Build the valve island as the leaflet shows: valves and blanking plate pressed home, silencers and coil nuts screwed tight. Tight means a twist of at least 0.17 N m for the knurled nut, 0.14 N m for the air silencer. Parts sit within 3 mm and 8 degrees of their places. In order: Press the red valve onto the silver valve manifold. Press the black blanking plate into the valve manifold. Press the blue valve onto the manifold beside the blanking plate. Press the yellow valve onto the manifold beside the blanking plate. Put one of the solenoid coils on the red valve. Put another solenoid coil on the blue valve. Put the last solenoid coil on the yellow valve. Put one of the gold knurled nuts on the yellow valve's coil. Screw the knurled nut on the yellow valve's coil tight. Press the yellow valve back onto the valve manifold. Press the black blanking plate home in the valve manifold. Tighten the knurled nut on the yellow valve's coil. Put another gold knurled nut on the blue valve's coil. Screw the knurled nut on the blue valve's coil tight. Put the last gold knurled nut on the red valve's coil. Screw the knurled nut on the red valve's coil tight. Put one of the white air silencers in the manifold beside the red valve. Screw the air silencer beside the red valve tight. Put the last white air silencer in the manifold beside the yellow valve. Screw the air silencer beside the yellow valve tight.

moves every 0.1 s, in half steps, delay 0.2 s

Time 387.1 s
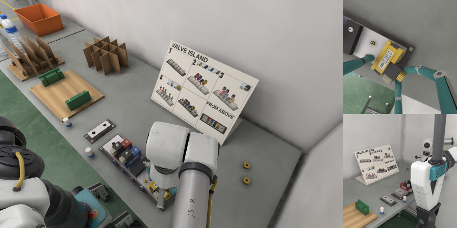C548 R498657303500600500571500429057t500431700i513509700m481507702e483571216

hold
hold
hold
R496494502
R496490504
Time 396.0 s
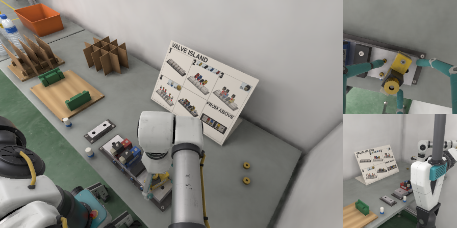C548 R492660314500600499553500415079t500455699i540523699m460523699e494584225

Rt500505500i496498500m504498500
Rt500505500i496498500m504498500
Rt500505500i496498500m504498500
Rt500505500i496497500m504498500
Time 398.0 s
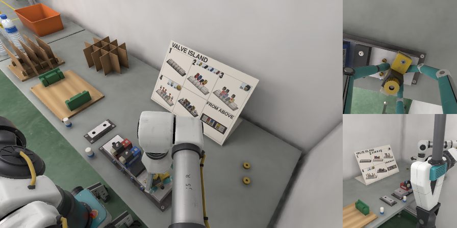C548 R492660313500600499553499415034t500469700i517510700m483510700e494584225

Rm505496500
Rm505495499
Rm506495499
Rt500501500i498499500m503497499
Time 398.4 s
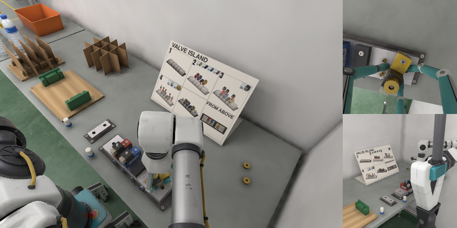C548 R492660313500600499553500415032t500468700i518510700m487509701e494584225

Rt500514496i484491494m515490493
Rt500526492i471483487m528481485
Rt500534488i466479482m535476479
Rt500534488i477480487m526475483
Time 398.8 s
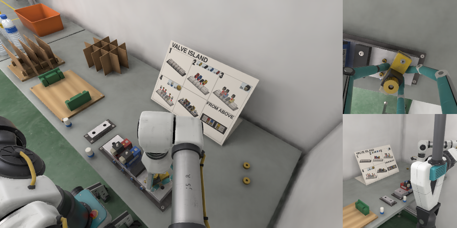C548 R492660314500600499553500415019t500470699i507508696m497508698e494584225

Rt500535488i477479487m525473483
R496494500t500532490i477478487m524472483
R496490500m524471483
R496484502500498498500t500533489i478477487m523471483
R494480503
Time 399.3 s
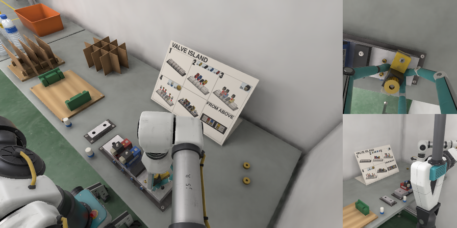C548 R492660313500600499553499415018t500471698i506507696m498508697e494584225

R492480505500494500500i479477487m522470483
R492482505500490500500
R490486505500484500500i480478488m521470484
R489490507500482500500
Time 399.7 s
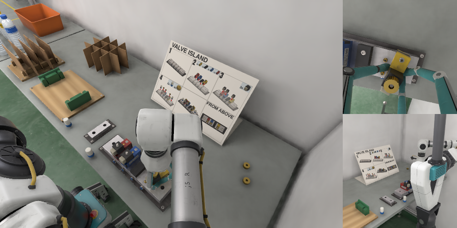C548 R491658314500600499555499416018t500470698i506506696m498507697e495585226

R487494507500480500500i482478488m520470484
R485494509500480500500
R483494512500480500500m518469484
R483494512500480500500i483478489
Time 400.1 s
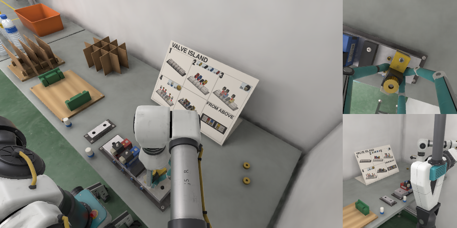C548 R490657315500600499564499423018t500470698i506506696m498506697e496587227

R481496514500482500500
R483496514500484500500i484478490m517468485
R483496512500486500500
R487496509500490500500t500536488i486478490m515468485
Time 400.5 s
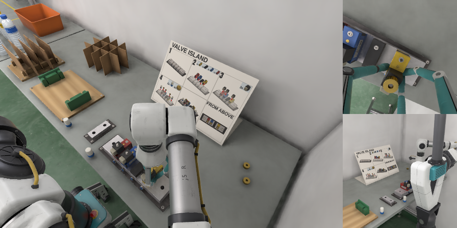C548 R488657317501600499573499431017t500469698i506505696m498506697e498591230

hold
hold
Ri487478490
hold
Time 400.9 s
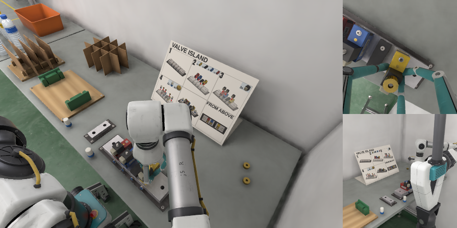C548 R486657318500600499576499435017t500468698i506505697m498505698e500593232

Ri488477490m514469486
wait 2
R496496500502504500500i489476490m513470486
R496498498502506500500
R496500496502510500500
R496500496502510500500
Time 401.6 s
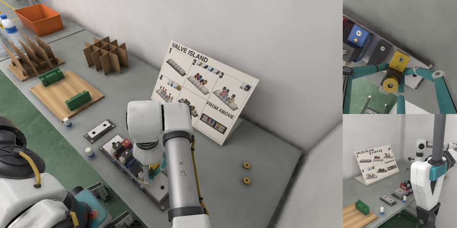C548 R486657318501600500575499434017t500468698i507504697m498505698e499592231

R496500496502512502500
R496500498502510502500
R496498498502508500500
hold
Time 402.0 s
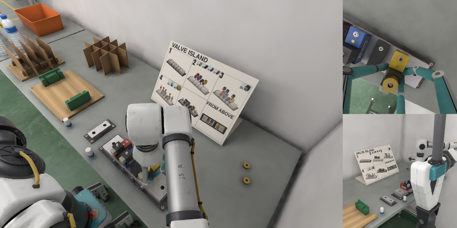C548 R486657317500600501571500430017t500468698i507504697m498505697e497589229

R498496500
hold
hold
Rm513471487
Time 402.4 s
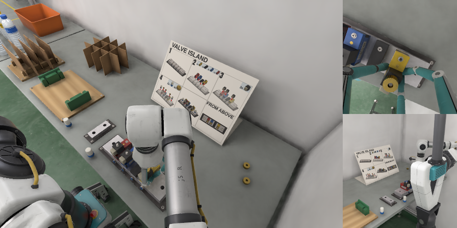C548 R486658317501600502569501428017t500468698i507504697m498505697e497588228

hold
R496498500
hold
R496500500
R496500502
R496502502
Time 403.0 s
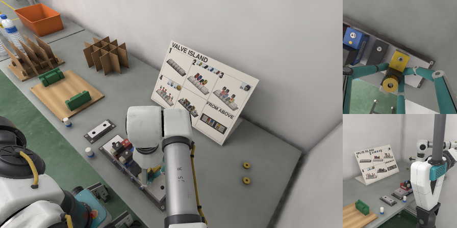C548 R486658317501600501569501428017t500468698i507504697m498505697e497588228

R496502502
hold
R496500500
R496502500
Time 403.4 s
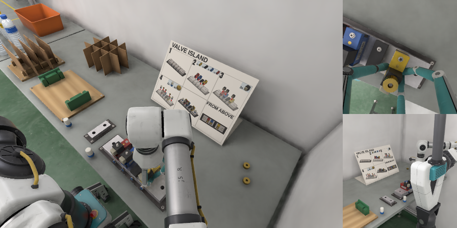C548 R486659317501600502569501428017t500468698i507504697m498505697e497588228

hold
R496496502t500538487m512471488
hold
hold
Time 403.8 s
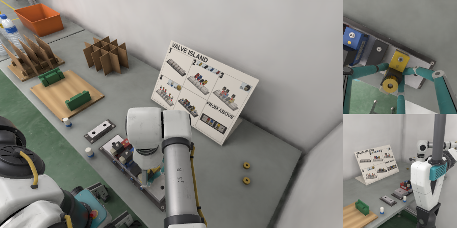C548 R486659317501600502569501428017t500468698i507504697m498505697e497588228

hold
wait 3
R496498500
R496500500
R496502500
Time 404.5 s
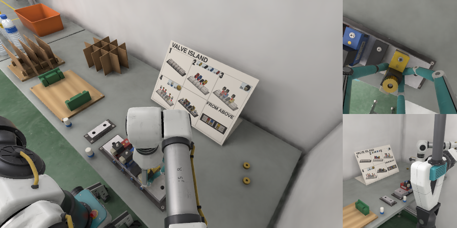C548 R486659317501600502569501428017t500468698i507504697m498505698e497589228

hold
hold
hold
R498498502
R496498500
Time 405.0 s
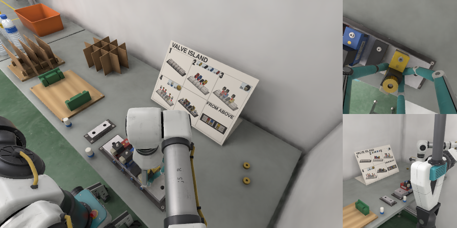C548 R486659317500600502569501428017t500468698i507504697m498504698e497588228

hold
R494496501
R494494503
R494498503
hold
R494500501
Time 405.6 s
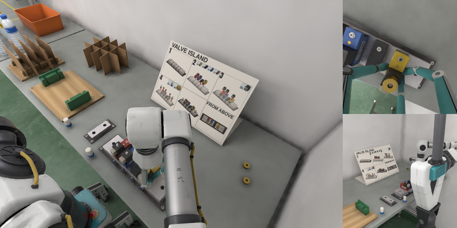C548 R486659317501600501569501428017t500468698i507504697m498505698e497589228

R494502503
hold
R494500503
R494498505
R496496502
R498498502t500539486i489477491m511471488
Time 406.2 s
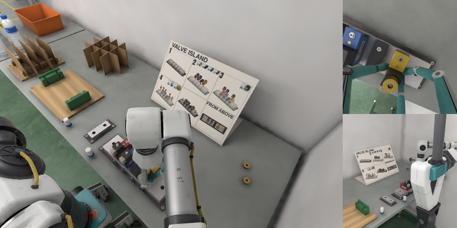C548 R486659317501600501569501428017t500468698i507504697m498505698e497589228

R498500502
hold
R498502502
hold
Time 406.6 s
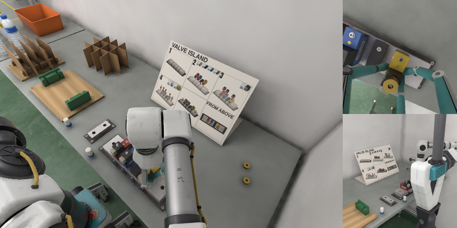C548 R486659317501600502569501428017t500468698i507504697m498505698e497589228

R498500504
R500498502
hold
R498500500
hold
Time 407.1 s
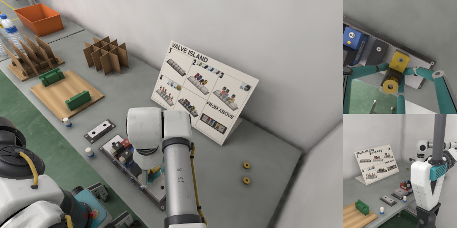C548 R486659317500600502569501428017t500468698i507504697m498505698e497588228

R498502500500500500500
R500502502
R500500500
R498498500
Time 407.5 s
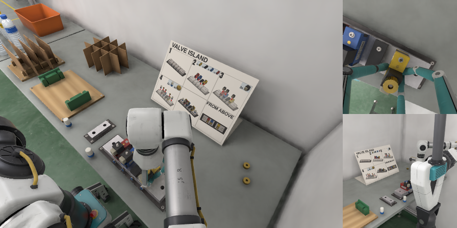C548 R486659317500600502569501428017t500468698i507504697m498505698e496588228

hold
R496500500
R498502500
hold
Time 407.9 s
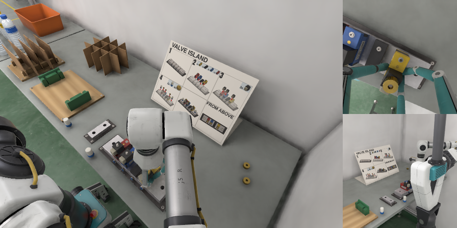C548 R486659317500600502569501428017t500468698i507504697m498505698e496587227

R498504498500500500500
R498506498502500502500
R498506498504500504500
R498506500504500504500
R498506500504500504500
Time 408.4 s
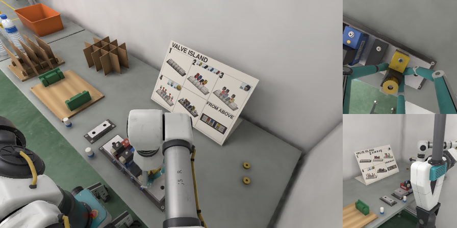C548 R486660317499600503569503428017t500468698i507504697m498505698e495585226

R498506500504500504500
R498508500504500504500
R498508500502500504500
R496510502502500504500
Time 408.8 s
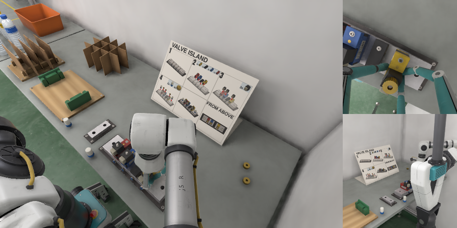C548 R486660317497600506569507428017t500468698i507504696m498505697e492581223

R496510502
R496512500502500502500
R496512500502500502500
hold
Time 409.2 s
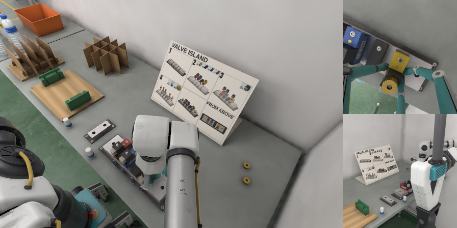C548 R486660317495600508569509428017t500468698i507504696m498505697e491579223

R496512500500502502500
Rt500536490i471484484m529479481
R496510500502502502500
R498510500
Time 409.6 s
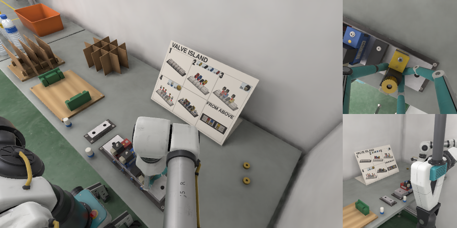C548 R486661317495599509568510428017t500468698i507504696m499505697e490578222

R498510498502502502500
R500512498502502502500
R500512498504502504500m528478481
hold
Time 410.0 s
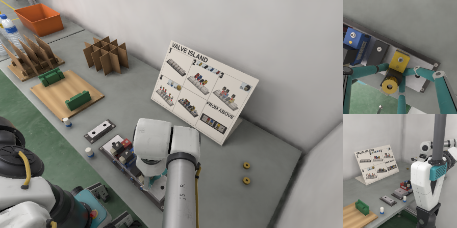C548 R486661317494599511567512427017t500469698i506505696m500506697e489576221

R500512500502500504500
R498512500
hold
hold
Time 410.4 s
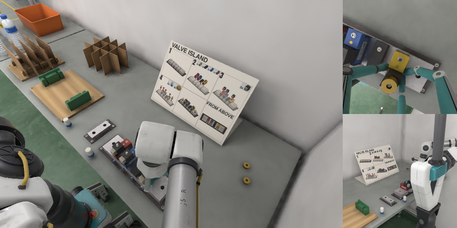C548 R486661317492599513567515427018t500469698i506505696m500506696e487574220

hold
R498508500
R498506500
R498504500
R498502500
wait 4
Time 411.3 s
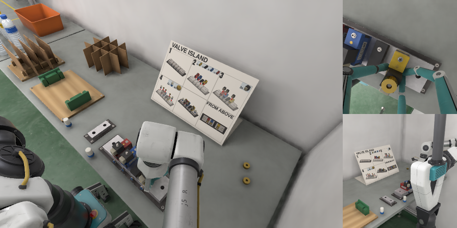C548 R486661317492599513567515427018t500469698i506505696m500506697e487574220

R498500500
hold
R498502500
hold
R498504500
hold
R496506500
hold
R496508500
R498496500500500500500
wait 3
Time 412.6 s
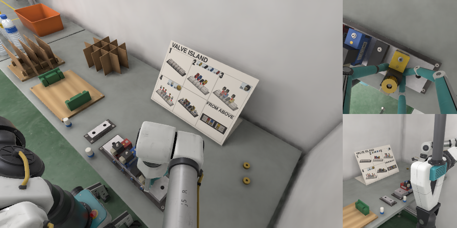C548 R486661317492599513567516427018t500469698i507506696m500506697e487573219

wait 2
R498498502498500498500
R496498502496500496500
R496498504493500495500
R496498504493500495500
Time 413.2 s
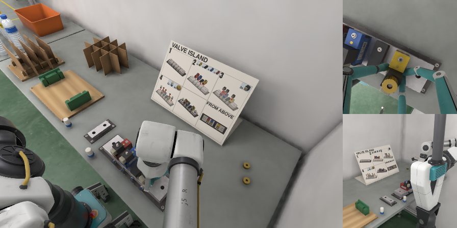C548 R486661317492599512567514427018t500470698i506506696m500507697e488575220

R496498504493500495500
R496498504491500495500
R496498504491502495500
hold
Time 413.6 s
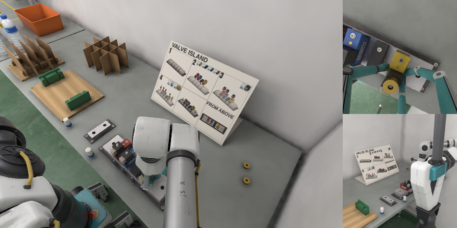C548 R486661317495600508567509427018t500470698i506506696m500507697e491579223

R496500502496500496500
hold
R498500502498500498500
hold
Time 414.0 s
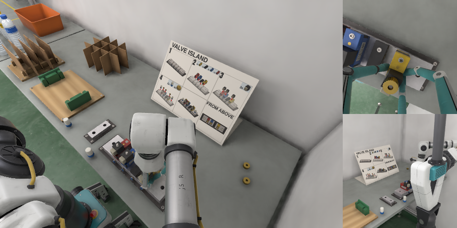C548 R486660317497600505567506426018t500470698i506506696m500507697e494583225

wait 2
R498502500
hold
R498504500
R498506500
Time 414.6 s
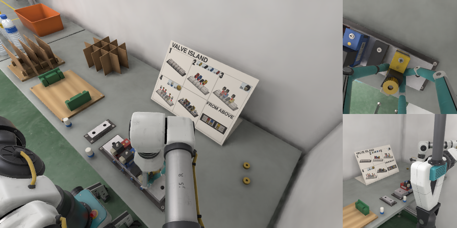C548 R486660317497600505567505426018t500470698i506506696m500507697e494584225

hold
R498508502
R498510502
hold
R498510502
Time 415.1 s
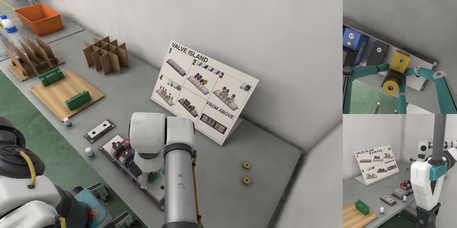C548 R486661317497600505567505426018t500470698i506506696m500507697e494584225

R498510500
R498512500
hold
R498512500
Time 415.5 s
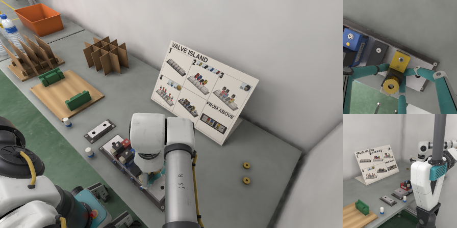C548 R486661317498600505567505426018t500470698i506506696m500507697e494584225

R498514500
R498516500
R498516500
R498516500
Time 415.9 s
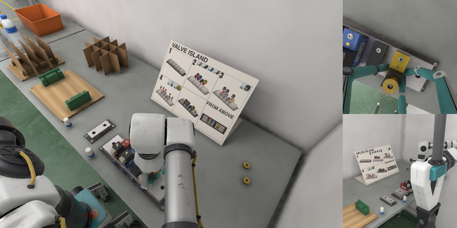C548 R486661317498600505567505426018t500470698i506506696m500507696e494584225

R498518498
R498520498
R498520500
R498520500
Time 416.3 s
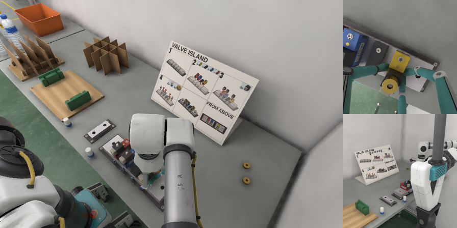C548 R486662317498600506567506426018t500470698i507506696m500507696e494583225

R498520500
R498520500
R498520500
hold
hold
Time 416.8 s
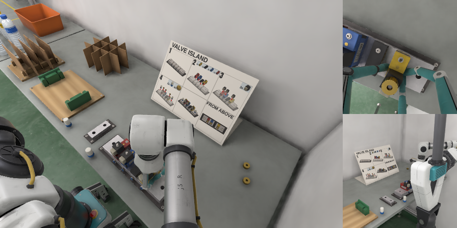C548 R486662317498600505567506426018t500470698i507506696m500507696e494583225

R498514498
R498508498
R498504498
R498500498
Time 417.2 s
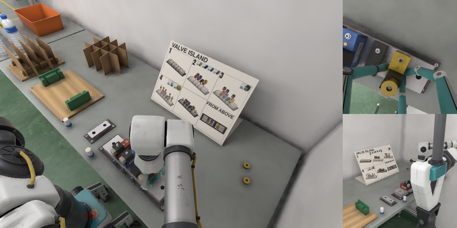C548 R486663317498600505567506426018t500470698i507506696m500507696e494583225

hold
hold
hold
hold
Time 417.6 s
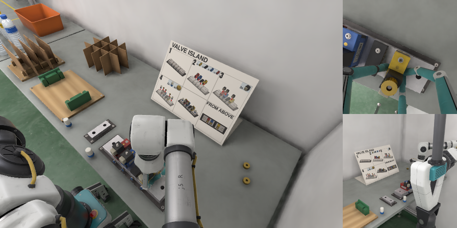C548 R486663317498600505567505426018t500470698i507506696m500507696e494583225

hold
R498496500500500500500
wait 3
R498496500
Ri471481484
hold
hold
R498498500t500524494i479486490m520484489
Rt500507499i494496498m506495498
Rt500499500i501500500m499500500
Rt500499500i501501500m499501500
Rt500499500i501501500m499501500
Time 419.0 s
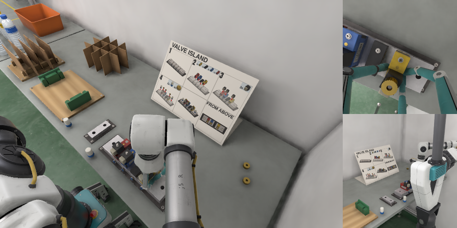C548 R486662317498600505567505426021t500468698i508507697m499507697e494584225

Rt500499500i501501500m499501500
Rt500494500i508504501m492503500
Rt500486501i519510502m480508502
Rt500489501i518509502m475509502
Rt500496500i513506501m481507501
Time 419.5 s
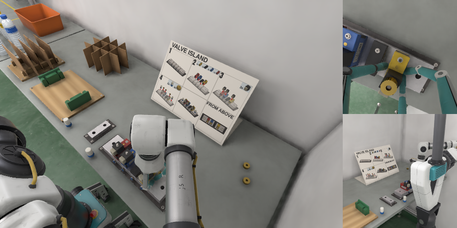C548 R486663317497600505567506426032t500462698i514510698m493510697e494584225

R494498503t500496501
Rt500495500m496501500
Rt500495501
Rt500494501
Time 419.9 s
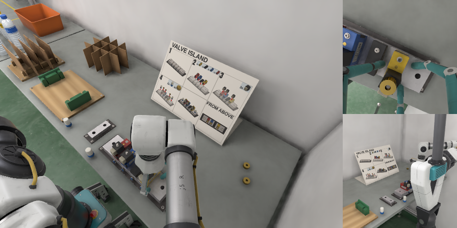C548 R486663317497600505567506426062t500458699i531518699m470519699e494584225

Rt500493501
hold
Rt500492501
hold
Rt500491500
Rt500491500
Rt500490500
Rt500490501
hold
Rt500489501
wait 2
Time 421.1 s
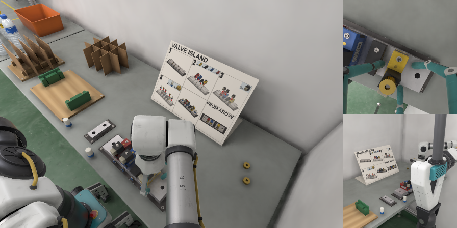C548 R486663317498600505567505426064t500457699i531518699m469518699e494584225

Rt500489500
Rt500488500
hold
hold
Rt500488501
hold
Rt500487501
hold
hold
Rt500487500
hold
Rt500486500
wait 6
Rt500486500
hold
hold
hold
Rt500485501
hold
hold
R491500507
hold
R489498509498500500500
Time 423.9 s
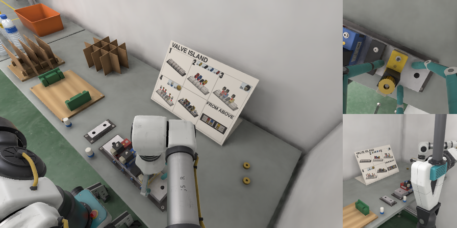C548 R487663317498600505567505426064t500455700i531518699m469518699e494584225

R487494509t500485500
hold
hold
Rt500484500
hold
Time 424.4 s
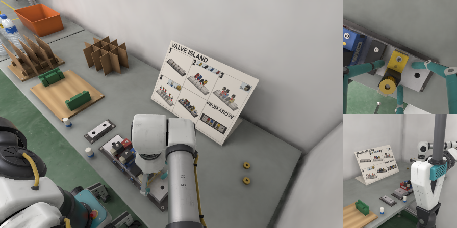C548 R486662317498600504567505426064t500456700i531518699m469518699e495585226

hold
hold
Rt500483500
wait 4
R489496507
R489492507
R489486509t500483500
R487478509500498500500t500483500
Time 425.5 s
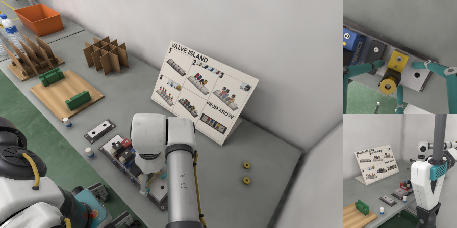C548 R486662317498600504567504426064t500456700i531518699m469518699e495586226

R487470511500498498500
R485468511
R489466509498498498500t500506500
R489466507498498498500t500516500
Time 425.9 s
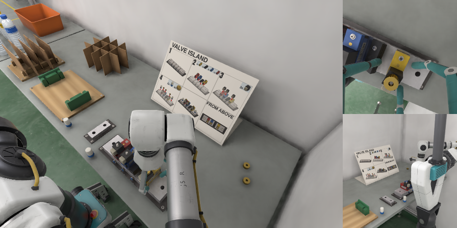C548 R485658318498600504568504426075t500440700i531518699m469518699e496588228

R489464507498498498500t500517500
R487466507496498498500t500512500
R485468507496500498500t500507500
R484474505496500498500t500505500
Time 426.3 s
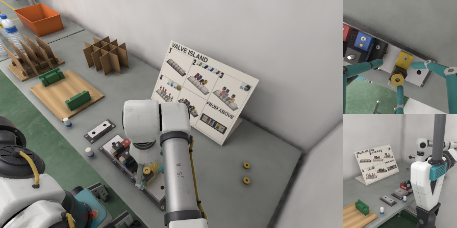C548 R483652319499600503568503427064t500456700i531518699m469518699e499592231

R488480503t500504500
R490488503498500498500
hold
hold
